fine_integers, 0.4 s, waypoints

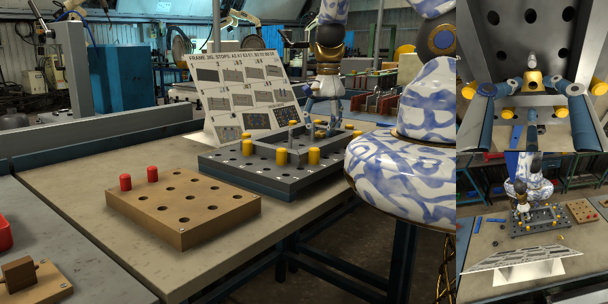R 181 -325 63, 0 0 -100, 22 -98 0, 58, tips 0 -25 147, 24 14 148, -50 29 146. Base. Camera 432 638 298, 2 -96 -29, -100 -1 -2
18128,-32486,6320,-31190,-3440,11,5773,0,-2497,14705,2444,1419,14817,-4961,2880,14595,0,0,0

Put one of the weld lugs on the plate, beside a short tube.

18059,-32493,5973,-31204,-3442,-4,4256,0,-1581,14393,1522,184,14352,-5002,2896,14597,0,-2,3
